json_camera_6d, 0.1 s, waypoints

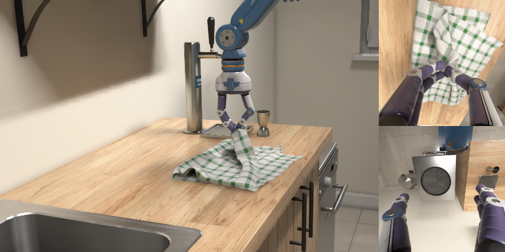R 375 -466 1904, 4 97 23, -40 23 -89, 126, tips 0 -75 146, 12 74 147, -12 74 147. L 119 -2 1408, 4 97 24, 96 3 -27, 0, tips 0 14 144, 12 -1 145, -12 -1 146. Camera 1340, -4 -97 -23
{"right": {"position": [0.375, -0.466, 1.904], "rotation": [0.914, 0.060, -0.402, -0.405, 0.228, -0.885], "gripper": 0.126, "thumb": [0.000, -0.075, 0.146], "index": [0.012, 0.074, 0.147], "middle": [-0.012, 0.074, 0.147]}, "left": {"position": [0.119, -0.002, 1.408], "rotation": [0.272, -0.236, 0.933, 0.962, 0.030, -0.273], "gripper": 0.000, "thumb": [0.000, 0.014, 0.144], "index": [0.012, -0.001, 0.145], "middle": [-0.012, -0.001, 0.146]}}

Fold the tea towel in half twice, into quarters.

{"right": {"position": [0.374, -0.466, 1.905], "rotation": [0.913, 0.061, -0.402, -0.405, 0.228, -0.885], "gripper": 0.126, "thumb": [0.000, -0.075, 0.146], "index": [0.012, 0.074, 0.147], "middle": [-0.012, 0.074, 0.147]}, "left": {"position": [0.072, -0.001, 1.391], "rotation": [0.172, -0.237, 0.956, 0.985, 0.020, -0.172], "gripper": 0.001, "thumb": [0.000, -0.007, 0.134], "index": [0.012, 0.014, 0.137], "middle": [-0.012, 0.016, 0.136]}}
